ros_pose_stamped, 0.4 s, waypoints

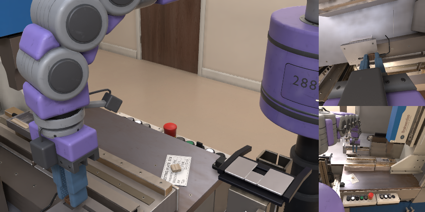R 721 -205 115, -1 0 -100, -2 -100 0, 20. Camera 995 178 497, -71 -54 -45, -60 80 -1
pose: {position: {x: 0.7207, y: -0.2046, z: 0.1148}, orientation: {x: -1.000, y: 0.012, z: 0.006, w: 0.000}}
gripper: {position: 0.0197}

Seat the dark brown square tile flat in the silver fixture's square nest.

pose: {position: {x: 0.7207, y: -0.2051, z: 0.1122}, orientation: {x: -1.000, y: 0.017, z: 0.002, w: 0.001}}
gripper: {position: 0.0098}
